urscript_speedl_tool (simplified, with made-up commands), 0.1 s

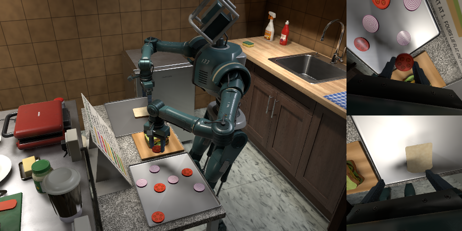R -150 783 1458, 0 100 0, -34 0 94, 110. L -73 822 1062, 0 100 0, -87 0 49, 46. Base. Camera 915, 0 52 85, 100 0 0

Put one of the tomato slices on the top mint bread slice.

right: speedl(in_tool([0.000, 0.000, 0.000, 0.00, 0.00, 0.00]), a=5)
right: rq_move(0)
left: speedl(in_tool([-0.171, 0.157, -0.028, -0.01, -0.02, -0.12]), a=5)
left: rq_move(151)
set_base([0.000, 0.000, 0.00])
